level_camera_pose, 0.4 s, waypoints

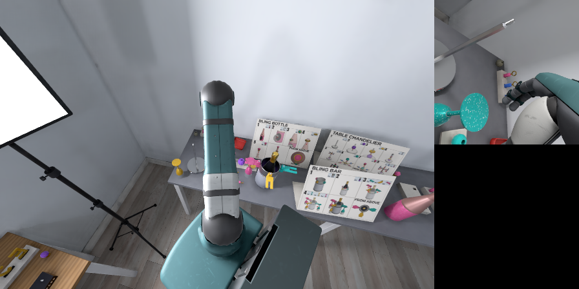R -6 790 653, 35 91 21, -52 0 85, 71, tips 15 4 124, 24 90 125, 6 90 125. Base. Head -52 49. Camera 993, 0 75 66, 100 0 0
R498697413535591521448500585071t500500500i500500500m500500500 B500500500 E500500

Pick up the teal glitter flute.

R497710414534591521447500585071t499500500
